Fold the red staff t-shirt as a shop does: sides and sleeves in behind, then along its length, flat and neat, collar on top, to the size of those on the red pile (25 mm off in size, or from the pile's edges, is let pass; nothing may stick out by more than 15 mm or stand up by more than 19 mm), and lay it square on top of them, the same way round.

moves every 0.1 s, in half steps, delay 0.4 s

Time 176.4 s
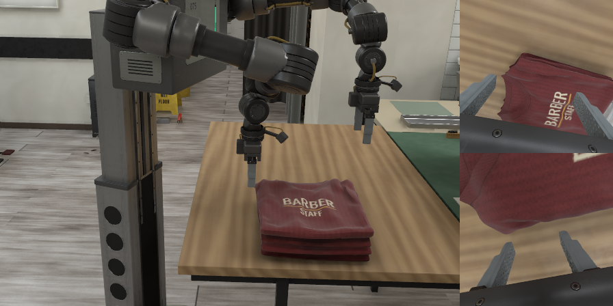C520 R520645588500600500496500400061e537553535 L596611588500600500496500400110e588516643

R518496498
R506498500
hold
hold
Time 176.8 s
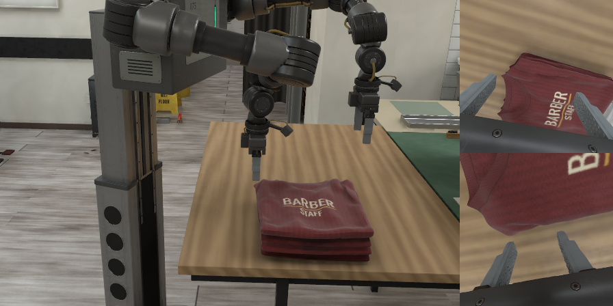C520 R523641587500600500495500400058e538549534 L596611588500600500496500400110e588516643

hold
R504504501500500500495
R509508502500500500488
R511512503
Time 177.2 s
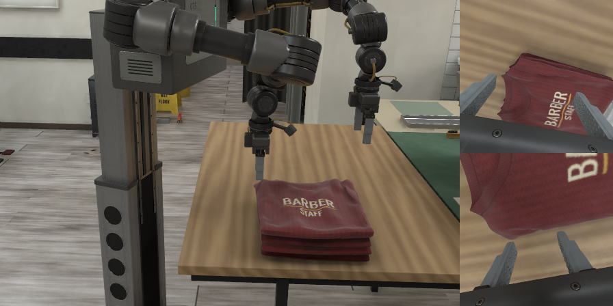C520 R525641587500600500496500400058e538548533 L596611588500600500496500400110e588516643

R513514503500500500491
R513516503
R513520503
R511522501
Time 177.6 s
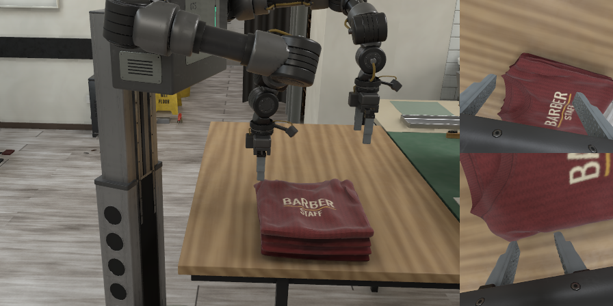C520 R526642587500600500496500400046e538549533 L596611588500600500496500400110e588516643

R510522499
R508522500
R508524500
R506522500
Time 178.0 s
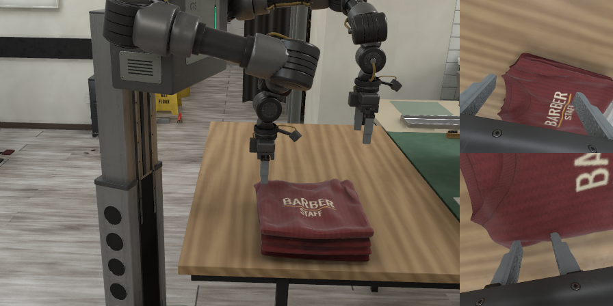C520 R529646588500600500496500400041e538551534 L596611588500600500496500400110e588516643

R504520499
R502518500
R500514500
R500508500
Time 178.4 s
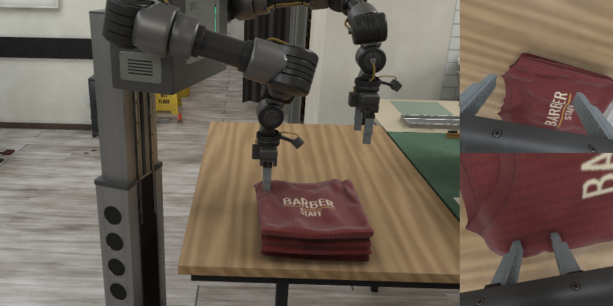C520 R531651588500600500496500400041e537554534 L596611588500600500496500400110e588516643

hold
hold
hold
hold
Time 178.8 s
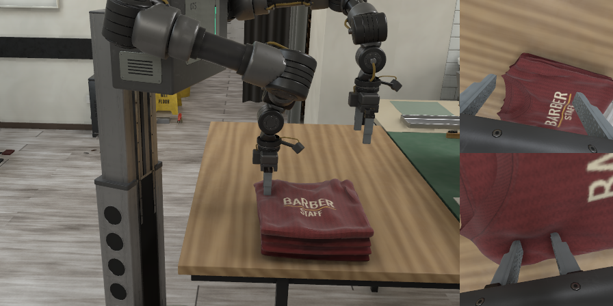C520 R531654588500600500496500400041e536557534 L596611588500600500496500400110e588516643

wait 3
R500496500
R500488500
R500484498
R499482496
R499480496
R499478494
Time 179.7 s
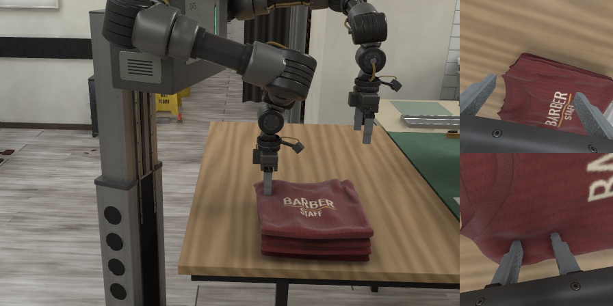C520 R531653588500600500496500400041e536557534 L596611588500600500496500400110e588516643

R498476484
R498476474
R497474466
R493474465
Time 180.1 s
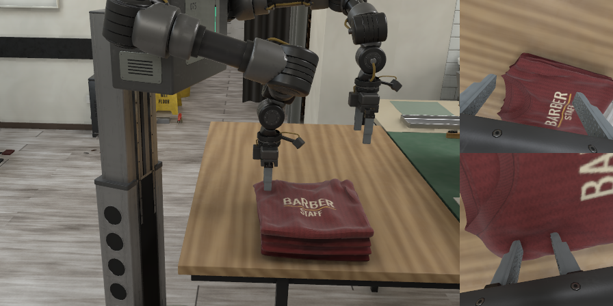C520 R531649587500600500495500400041e537554533 L596611588500600500496500400110e588516643

R491476465
R490482468e500478469
R490498468
R491514465
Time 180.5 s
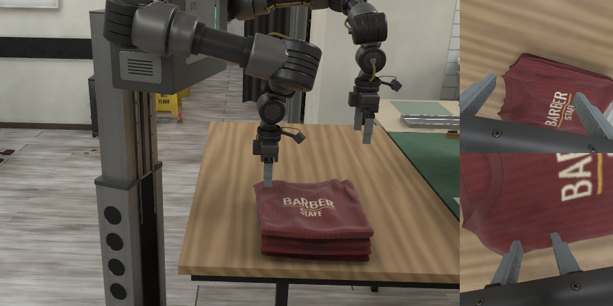C520 R531644581500600500495500400041e538550528 L596611588500600500496500400110e588516643

R491524465
R493528465
R496528466
R498526468
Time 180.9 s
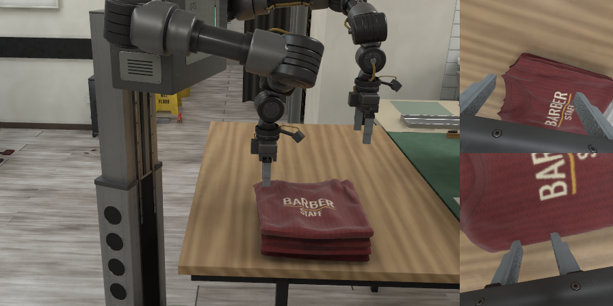C520 R529642574500600500496500400041e537546521 L596611588500600500496500400110e588516643

R501522479
R504520491 L500500500
R504520499
R504518499
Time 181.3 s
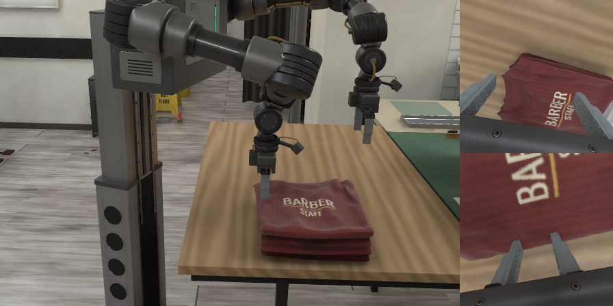C520 R528647567500600500496500400041e535550514 L596611588500600500496500400110e588516643

R506516499
R506514499
R504510499
hold
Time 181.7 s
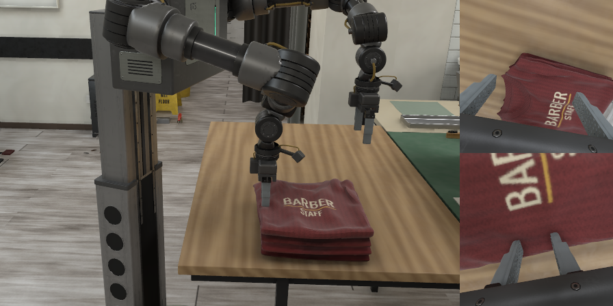C520 R528652565500600500496500400041e533553512 L596611588500600500496500400110e588516643

hold
hold
hold
hold
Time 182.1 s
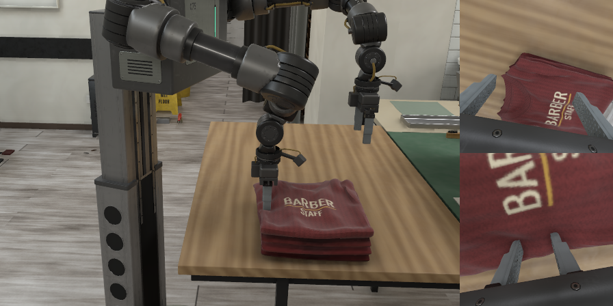C520 R529654565500600500496500400041e533555512 L596611588500600500496500400110e588516643

hold
R502490500
R502476500500500500504
R502462500
R502452500500500500510
R500446502
R503442503500500500519
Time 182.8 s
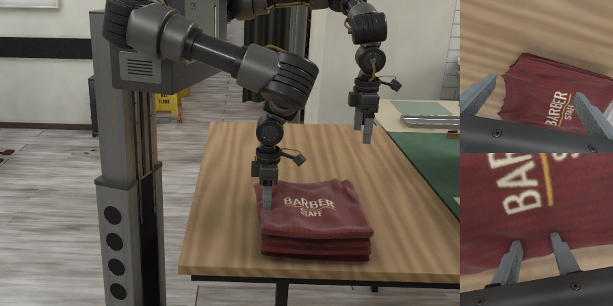C520 R529653565500600500496500400041e533555512 L596611588500600500496500400110e588516643

R504440507
R504440509500500500526e511444512
R507444511e512434515
R507448511500500500522e511428518
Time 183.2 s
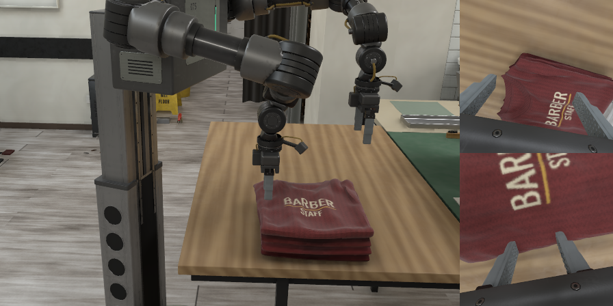C520 R530644565500600500496500400055e535548511 L596611588500600500496500400110e588516643

R505456511e509444518
R504468509
R501482506
hold
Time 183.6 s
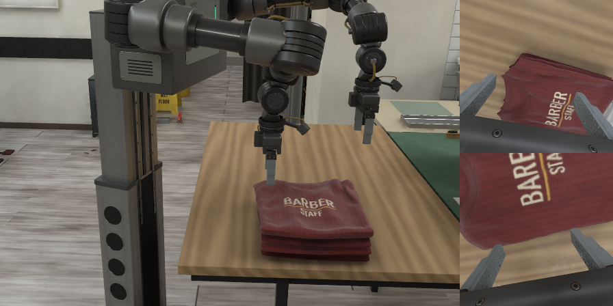C520 R531631567500600500495500400095e537536512 L596611588500600500496500400110e588516643

hold
hold
hold
hold
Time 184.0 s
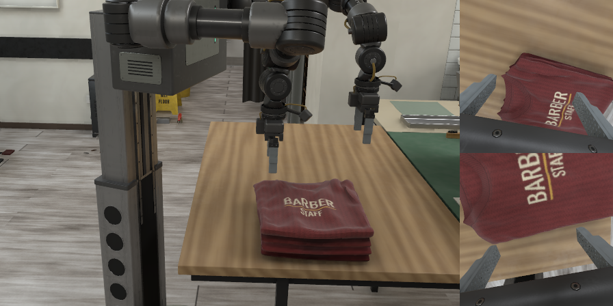C520 R532624568500600500495500400110e538528515 L596611588500600500496500400110e588516643

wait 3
R500486516
R498470533
R498460548
R497456552
R498456548
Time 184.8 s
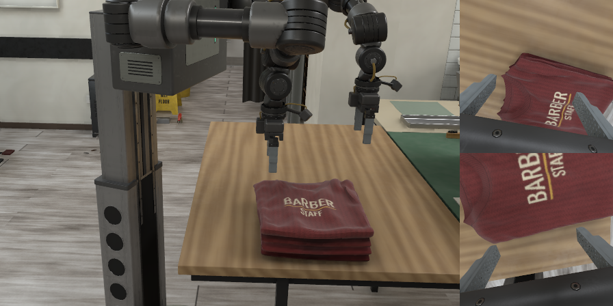C520 R532624568500600500496500400110e538528515 L596611588500600500496500400110e588516643

R498464540
R499480521
R500494506
hold
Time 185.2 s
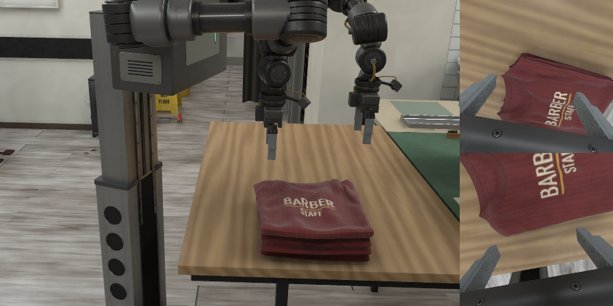C520 R531617577500600500496500400110e539522523 L596611588500600500496500400110e588516643

hold
R495526503500500500484 L495522470500500500486
R490552509500500500470 L489544441500500500474
R490562509 L486556427
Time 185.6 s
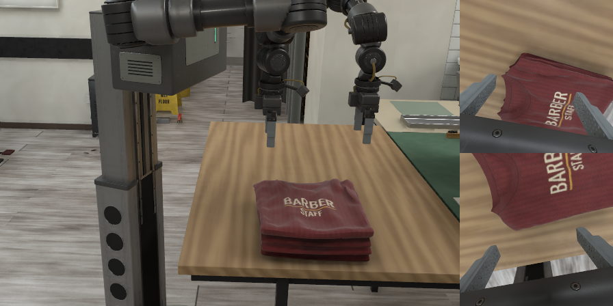C520 R531612583500600500496500400110e540518528 L596611588500600500496500400110e588516643

R491558506500500500460 L488552427500500500465
R489558507 L487550431
R488554509500500500480 L487548439500500500485
R490550509 L486546446
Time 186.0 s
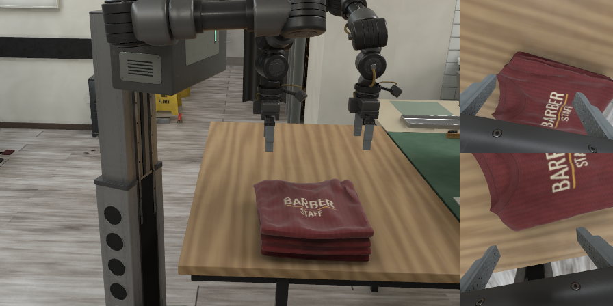C520 R530617584500600500495500400107e540523529 L595615582500600500496500400108e587520636

R493548506500500500494 L489544449500500498493
R495548503 L492542452
R495544503e496532509 L494542458500500498495
R497540503e496526509 L494538467
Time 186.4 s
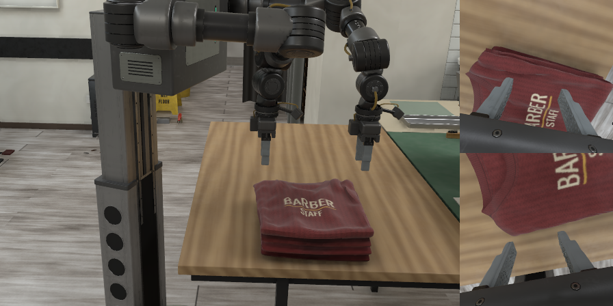C520 R528629585500600500495500400058e540534532 L593626568499600500496500400064e582529621

R499538502e495530505 L493536473
R499536502e493540496 L495534481
R500534500500500498503e489550490 L497534488
R500534500 L500534494
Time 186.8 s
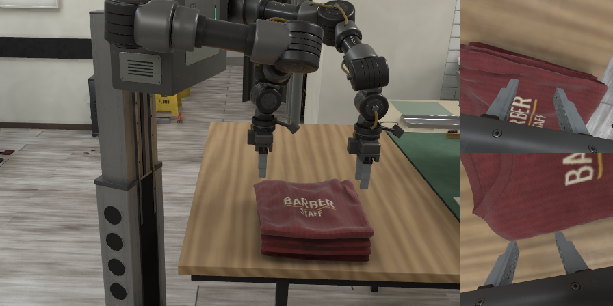C520 R527639586499600500495500400052e540542534 L591635558500600500496500400052e576537610

R500532500500500500495 L501534496500500500503
R500526500 L500532498
R500518500 L498532499
R502510500 L500528498500500500496
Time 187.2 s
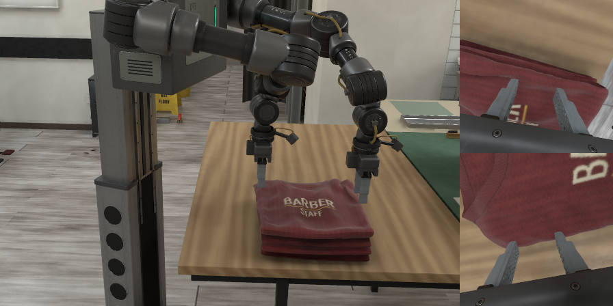C520 R527647587500600500495500400055e538550534 L590643553500600500496500400052e571543603

R504504499 L500524500
R508502500 L500518498500500500495
R510502499 L502514500
R510502499
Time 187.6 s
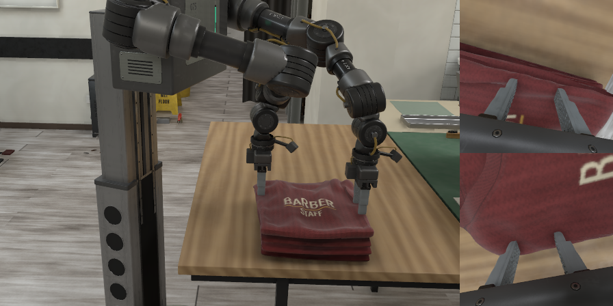C520 R527653586500600500496500400050e537555534 L590650553500600500496500400055e567549601

R510502499
hold
L500502500
L500490502
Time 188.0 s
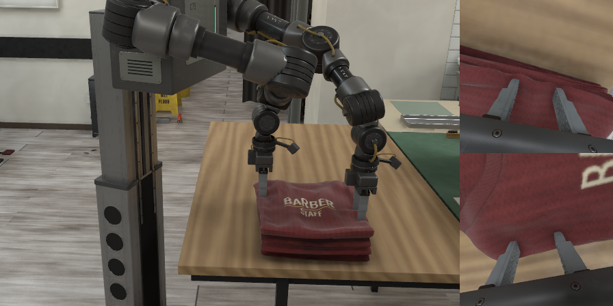C520 R528654586500600500496500400050e537555534 L590654552500600501496501400050e565553599

R502498500 L500476502
R502488500 L501464504
R502476500 L501458504
R500464500 L501464510
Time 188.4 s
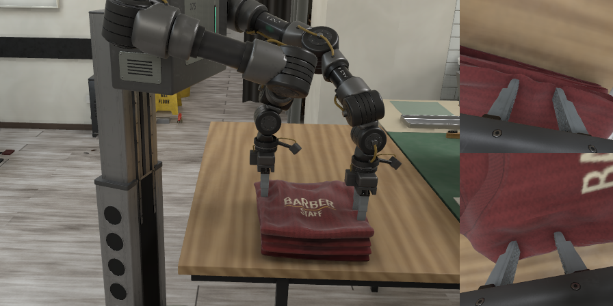C520 R529654586500600500495500400050e537555534 L590654552500600500496500400050e565553599

R502460501 L499474519500500500503e526484529
R511466501 L497482528
R519476503 L499484535500500500496
R528482503 L500488539
